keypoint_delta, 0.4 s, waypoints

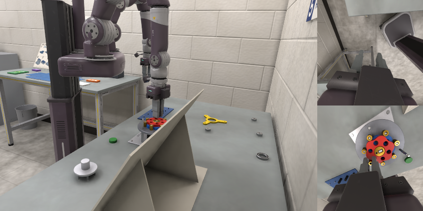R 10 310 841, 1 100 1, -66 1 -75, 13. L -67 264 1453, -1 100 0, -62 -1 -78, 40. Base. Camera 409, 1 31 95, 100 -4 0

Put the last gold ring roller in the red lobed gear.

R500505500492501489509500509 L500500500500500500500500500 B500500500
